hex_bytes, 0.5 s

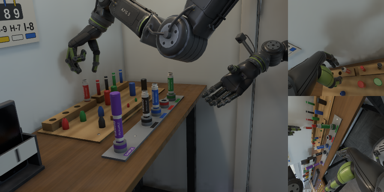R 199 212 744, -67 -8 -74, -49 79 37, 96, tips 15 -12 123, 21 106 124, 4 106 125, -13 107 122, -28 104 102. L -194 164 834, 0 100 -1, 100 0 -4, 34, tips 15 -22 125, 24 -72 125, 7 -71 125, -10 -40 66, -21 -39 59. Camera 1045, -2 30 95, 100 6 0

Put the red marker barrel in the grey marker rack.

8008008008008008000008008008008008008008008008008008008008008008008677749A27E580E84BA46800800800800800800800800800800800800800800800
